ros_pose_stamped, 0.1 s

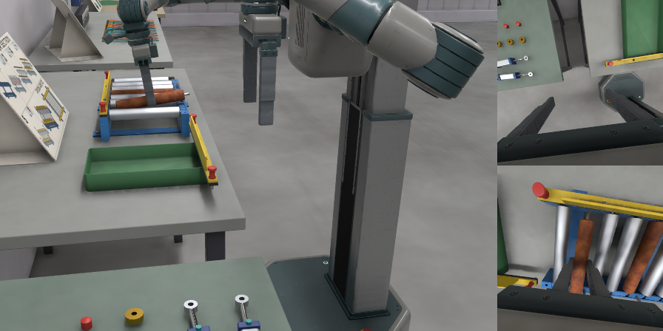R 524 -134 93, -14 0 -99, 1 -100 0, 31. L 346 520 257, 0 0 -100, 0 -100 0, 128. Base. Camera 551 1462 544, -18 -90 -39, -98 19 1
right_pose: {position: {x: 0.5244, y: -0.1341, z: 0.0926}, orientation: {x: 0.998, y: 0.003, z: -0.068, w: 0.001}}
right_gripper: {position: 0.0313}
left_pose: {position: {x: 0.3465, y: 0.5203, z: 0.2574}, orientation: {x: 1.000, y: 0.001, z: -0.001, w: 0.001}}
left_gripper: {position: 0.1280}
base: {forward: 0.0000, left: 0.0000, turn_left: 0.000}

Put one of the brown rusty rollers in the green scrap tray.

right_pose: {position: {x: 0.5181, y: -0.1138, z: 0.1210}, orientation: {x: 0.998, y: 0.003, z: -0.059, w: -0.001}}
right_gripper: {position: 0.0007}
left_pose: {position: {x: 0.3465, y: 0.5204, z: 0.2574}, orientation: {x: 1.000, y: 0.001, z: 0.000, w: 0.000}}
base: {forward: -0.0001, left: 0.0001, turn_left: 0.000}
